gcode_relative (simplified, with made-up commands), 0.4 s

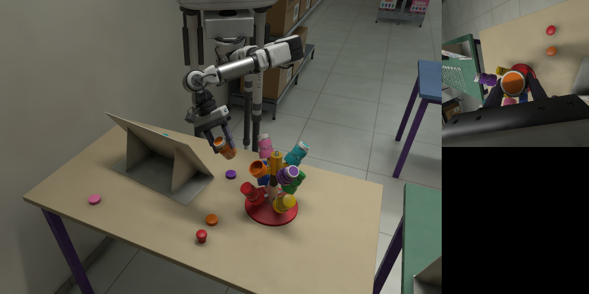R 767 -76 305, 40 35 -84, -28 -83 -48, 47. Base. Camera 1608 -149 926, -80 6 -59, 9 100 -2

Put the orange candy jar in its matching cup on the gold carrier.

G91 G1 X10.8 Y55.6 Z-31.8 A0.7 B0.4 C-0.4 S37.3
